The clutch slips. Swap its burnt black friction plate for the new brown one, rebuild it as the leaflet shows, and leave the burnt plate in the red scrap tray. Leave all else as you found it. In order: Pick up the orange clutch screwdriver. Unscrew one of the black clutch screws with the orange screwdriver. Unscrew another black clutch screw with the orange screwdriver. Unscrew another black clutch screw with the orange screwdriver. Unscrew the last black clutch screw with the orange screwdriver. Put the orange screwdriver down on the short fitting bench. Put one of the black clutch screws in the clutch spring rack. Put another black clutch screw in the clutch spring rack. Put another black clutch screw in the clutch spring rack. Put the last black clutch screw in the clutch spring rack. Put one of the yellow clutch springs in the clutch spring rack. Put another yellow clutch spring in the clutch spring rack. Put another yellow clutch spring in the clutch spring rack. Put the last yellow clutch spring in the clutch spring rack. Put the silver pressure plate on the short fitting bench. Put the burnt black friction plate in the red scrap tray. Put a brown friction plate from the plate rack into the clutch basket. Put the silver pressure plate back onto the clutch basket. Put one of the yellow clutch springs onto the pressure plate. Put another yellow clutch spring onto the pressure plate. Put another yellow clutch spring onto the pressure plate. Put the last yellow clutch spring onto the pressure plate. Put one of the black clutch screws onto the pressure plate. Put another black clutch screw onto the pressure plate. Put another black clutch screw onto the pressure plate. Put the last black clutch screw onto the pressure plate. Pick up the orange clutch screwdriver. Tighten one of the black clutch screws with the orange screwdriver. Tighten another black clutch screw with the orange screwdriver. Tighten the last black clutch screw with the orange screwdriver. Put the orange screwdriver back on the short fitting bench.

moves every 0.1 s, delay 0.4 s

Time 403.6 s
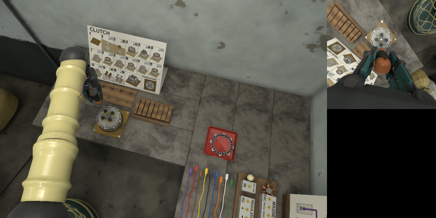C567 R427699353499600498408498461031e440619237

R499500499500444500500
R499500499500445500500e516519501
R500500499500445500500
R500500499500445500500
R500500499499445500500e515518501
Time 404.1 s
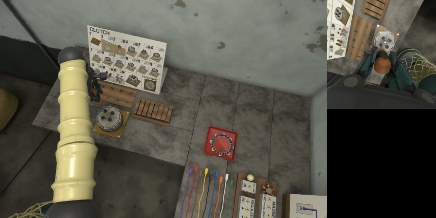C567 R426699353501600498492498400031e451629237

R499501499499456500500
R499506501500477501500
R499507501
hold
hold
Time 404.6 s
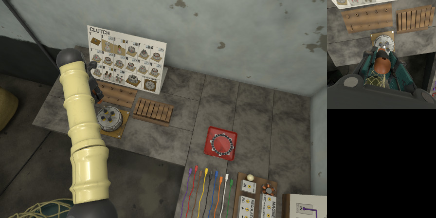C567 R426699352503600499582497443031e460639238

hold
R500502500
R500499500
R499498500
R499499500
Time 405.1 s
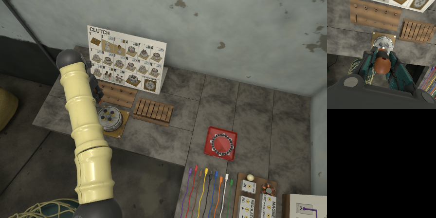C567 R426700353503600500592497461031e461641238

R499503501
R499506501
R499505501
R499503500
hold
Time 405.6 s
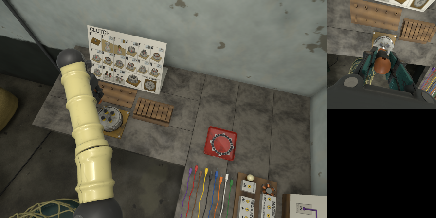C567 R426700353502600500592498461031e461641238

hold
R499503501500523500500e496496501
R499504501500546500500
R499504502500555500500
R499504502499555500500e485484502
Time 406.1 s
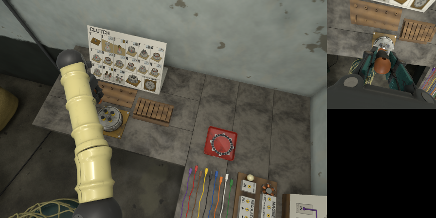C567 R426701353503600500592498460031e461641238

R500504502500555500500e486486502
R500504502500556500500e485485501
R500504502500557500500e483483501
R500503502500558499500e481482500
R501503501500559499500
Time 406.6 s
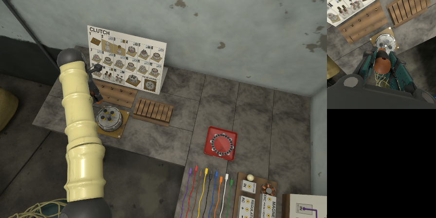C567 R426701354502600498541498409031e455634239

R502503501500560500500
R502503501500559500500e476480500
R501503501499559499500
R501504500499559499500e472480501
R501504499499559499500e471480501
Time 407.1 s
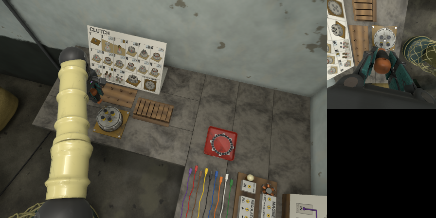C567 R426701354499600498440498420031e446625238

R501503498499559500500e469481501
R500503498499559500500
R499503498499559499500e461482504
R499503498499559499500
R499503498499559500500
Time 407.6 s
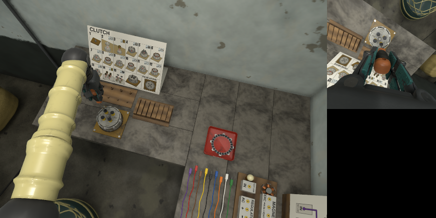C567 R427701354498600500401498516031e433614238

R499503498499559500500e455488510
R498503499499559500500
R498503499499557499500
R499499499499541499500
R500495498499518499500
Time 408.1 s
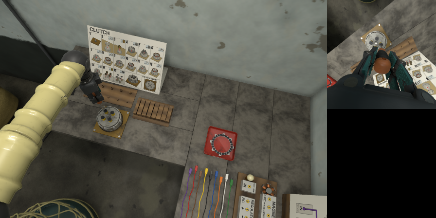C567 R427701353498600502469497595031e412605239

R501493499499488500500e512500496
R501495501500460501500e537503490
R502499502500446501500e546507490
R501501502500442500500
R500499501500442500500e545512492
